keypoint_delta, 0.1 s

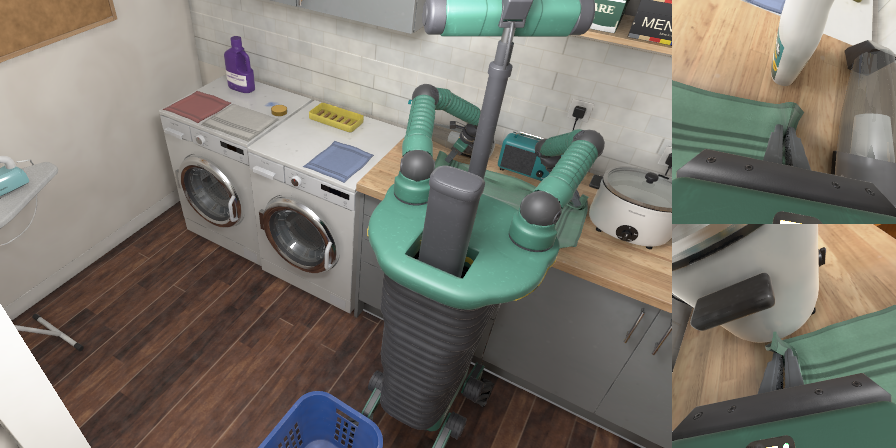R 947 1252 1581, 61 75 -27, -53 13 -84, 6. L 497 1250 1870, -29 90 33, 54 -13 83, 7. Base. Camera 2205, 1 66 75, 100 -1 0

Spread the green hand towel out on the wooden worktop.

R486453471491506494496503502 L484456474496500498492499490 B500500500
